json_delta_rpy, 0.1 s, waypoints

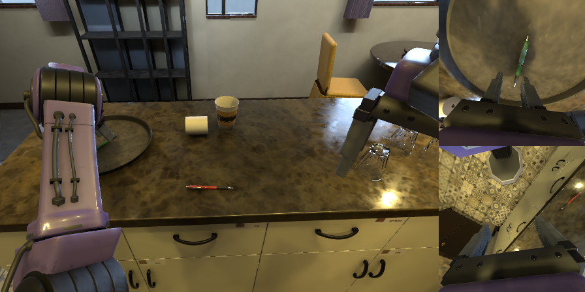R 357 34 350, 0 0 -100, 0 100 0, 94. L 333 796 51, 30 7 -95, -21 98 0, 40. Camera 113 59 533, 57 53 -63, 68 -74 0

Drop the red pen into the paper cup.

{"right": {"position": {"x": 0.1, "y": -1.2, "z": 0.1}, "rotation": {"roll": 0.1, "pitch": 0.0, "yaw": 0.0}}, "left": {"position": {"x": 21.4, "y": -97.9, "z": 26.7}, "rotation": {"roll": 0.3, "pitch": 2.8, "yaw": -16.0}, "grip": 0.43}}
